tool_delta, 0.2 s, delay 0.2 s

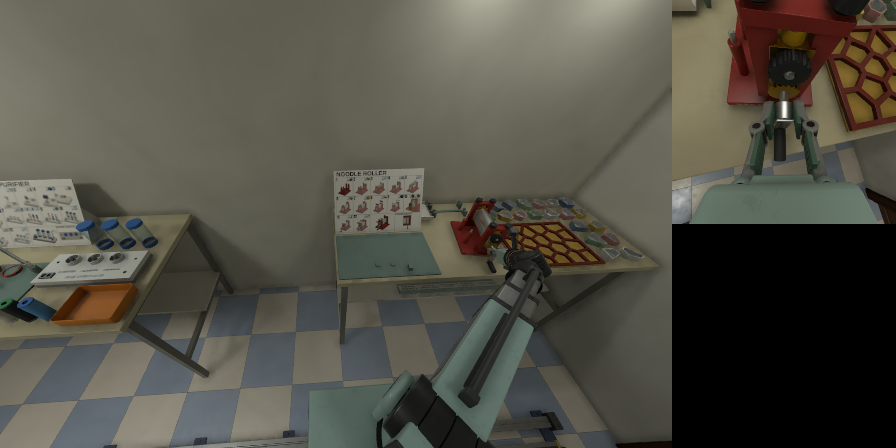R 648 715 582, 19 64 75, 98 -16 -11, 23. Base. Camera 791, 0 69 72, 100 0 0

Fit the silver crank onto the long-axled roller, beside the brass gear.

R502500503500500500487 B500500500
